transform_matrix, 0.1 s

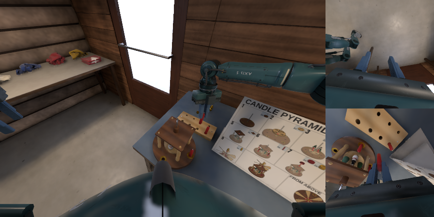R 464 -191 172, -25 -4 -97, 17 -98 0, 13. L 327 469 285, 0 -1 -100, 89 45 0, 51. Base. Head 0 43. Camera 112 0 548, 73 0 -69, 0 -100 0
right matrix: 0.953 0.175 -0.248 0.464 0.170 -0.985 -0.040 -0.191 -0.251 -0.004 -0.968 0.172; gripper: 0.013
left matrix: -0.452 0.892 -0.003 0.327 0.892 0.452 -0.006 0.469 -0.004 -0.005 -1.000 0.285; gripper: 0.051
base: 0.000 0.000 0.000
head: -0.001 0.758

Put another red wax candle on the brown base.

right matrix: 0.885 0.399 -0.241 0.434 0.387 -0.917 -0.098 -0.178 -0.260 -0.007 -0.966 0.202; gripper: 0.009
left matrix: -0.452 0.892 -0.003 0.327 0.892 0.452 -0.005 0.469 -0.004 -0.005 -1.000 0.285
head: 0.000 0.758
